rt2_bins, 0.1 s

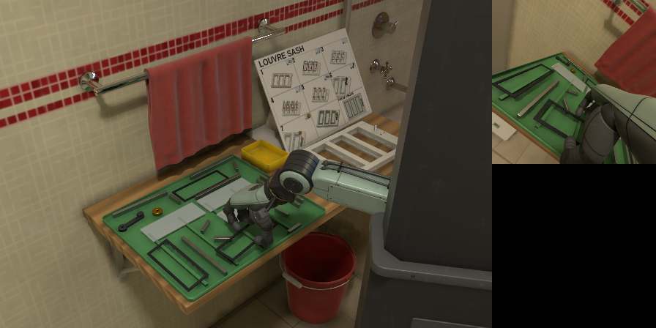R 200 365 34, 0 0 -100, 57 82 0, 30, tips 21 23 131, 21 91 135, 8 53 79, -14 50 71. Base. Camera -695 205 832, 82 15 -55, 18 -98 0

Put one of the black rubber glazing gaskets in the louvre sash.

0 138 122 134 128 127 119 221 128 128 128 128 128 128 128 128 128 128 128 128 128 128 128
